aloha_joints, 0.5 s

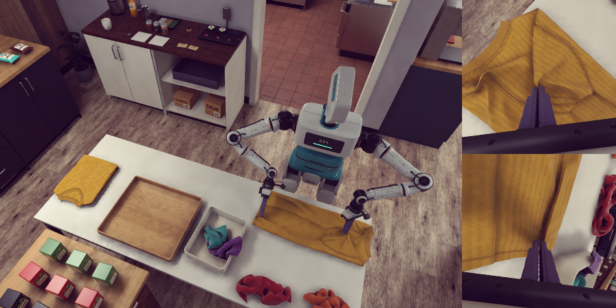R joints 73 56 -118 126 5 -64 11, 457 -222 30, 68 3 -73, 73 4 68, 4. L joints 78 65 -108 129 48 -66 124, 394 257 40, 31 0 -95, 71 -66 23, 3. Torso joints 402. Base. Camera 1392 -44 1721, -59 -23 -77, -36 93 -1
[1.361, 1.128, -1.887, 2.248, 0.845, -1.146, 2.165, 0.02, 1.271, 0.978, -2.067, 2.206, 0.096, -1.118, 0.195, 0.03, 0.402, 0.000, 0.000, 0.000]

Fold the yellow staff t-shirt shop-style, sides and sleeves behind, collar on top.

[1.326, 1.130, -1.900, 2.278, 0.754, -1.145, 2.224, 0.01, 1.229, 0.980, -2.073, 2.207, 0.005, -1.134, 0.237, 0.05, 0.402, 0.000, 0.000, 0.000]
